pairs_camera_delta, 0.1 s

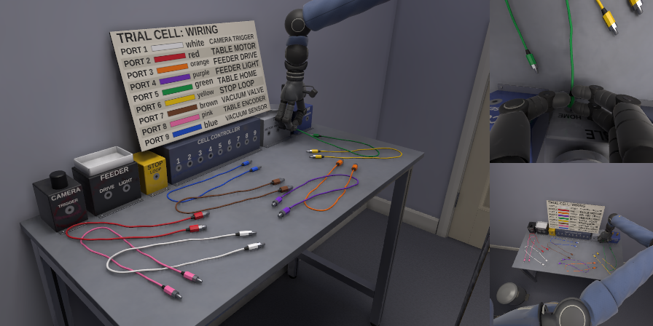R 169 -126 1395, -1 90 43, -64 32 -70, 1, tips 0 -13 159, 15 10 160, -15 12 161. Camera 505, 0 -91 -41

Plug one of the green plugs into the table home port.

position x=+0 y=-1 z=-1 grip=+6 thumb thumb_x=+0 thumb_y=-6 thumb_z=+0 index index_x=+0 index_y=+9 index_z=+0 middle middle_x=+0 middle_y=+7 middle_z=-1
